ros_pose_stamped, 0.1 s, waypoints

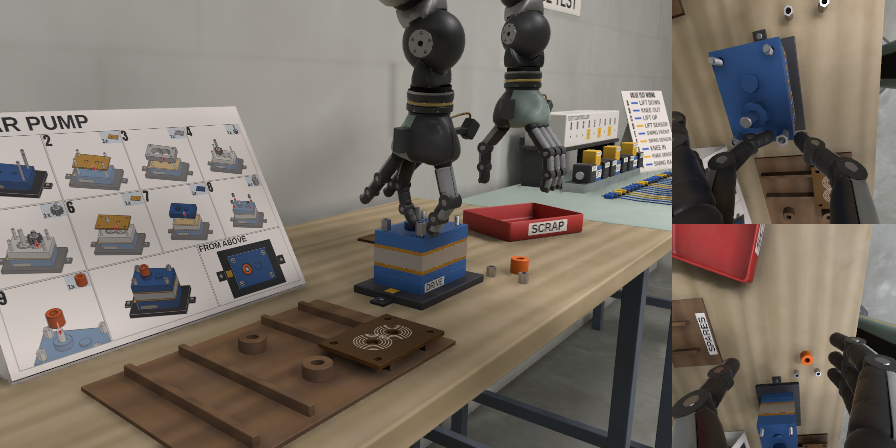R 414 -235 142, 0 0 -100, -100 1 0, 103, tips 0 -61 145, 23 59 147, 0 59 147, -23 59 147. L 414 52 115, 10 -10 -99, -96 24 -12, 22, tips 0 20 145, 23 -103 129, 0 -19 147, -23 -100 131. Base. Camera -32 737 287, 65 -73 -21, -75 -66 -1
right_pose: {position: {x: 0.4136, y: -0.2354, z: 0.1425}, orientation: {x: -0.703, y: 0.711, z: 0.002, w: 0.001}}
right_gripper: {position: 0.1028}
right_thumb: {thumb_x: 0.0000, thumb_y: -0.0612, thumb_z: 0.1449}
right_index: {index_x: 0.0230, index_y: 0.0592, index_z: 0.1467}
right_middle: {middle_x: 0.0000, middle_y: 0.0592, middle_z: 0.1468}
right_ring: {ring_x: -0.0230, ring_y: 0.0594, ring_z: 0.1468}
left_pose: {position: {x: 0.4140, y: 0.0520, z: 0.1153}, orientation: {x: -0.613, y: 0.787, z: -0.069, w: 0.010}}
left_gripper: {position: 0.0216}
left_thumb: {thumb_x: 0.0000, thumb_y: 0.0205, thumb_z: 0.1448}
left_index: {index_x: 0.0230, index_y: -0.1025, index_z: 0.1290}
left_middle: {middle_x: 0.0000, middle_y: -0.0188, middle_z: 0.1466}
left_ring: {ring_x: -0.0230, ring_y: -0.1003, ring_z: 0.1313}
base: {forward: 0.0000, left: 0.0000, turn_left: 0.000}

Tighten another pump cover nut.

right_pose: {position: {x: 0.4137, y: -0.2350, z: 0.1426}, orientation: {x: -0.707, y: 0.708, z: 0.002, w: 0.001}}
right_gripper: {position: 0.1035}
right_thumb: {thumb_x: 0.0000, thumb_y: -0.0617, thumb_z: 0.1448}
right_index: {index_x: 0.0230, index_y: 0.0590, index_z: 0.1467}
right_middle: {middle_x: 0.0000, middle_y: 0.0591, middle_z: 0.1467}
right_ring: {ring_x: -0.0230, ring_y: 0.0592, ring_z: 0.1467}
left_pose: {position: {x: 0.4143, y: 0.0517, z: 0.1159}, orientation: {x: -0.610, y: 0.789, z: -0.068, w: 0.010}}
left_gripper: {position: 0.0209}
left_thumb: {thumb_x: 0.0000, thumb_y: 0.0202, thumb_z: 0.1451}
left_index: {index_x: 0.0230, index_y: -0.1029, index_z: 0.1286}
left_middle: {middle_x: 0.0000, middle_y: -0.0187, middle_z: 0.1466}
left_ring: {ring_x: -0.0230, ring_y: -0.1030, ring_z: 0.1289}
base: {forward: 0.0002, left: 0.0004, turn_left: 0.000}
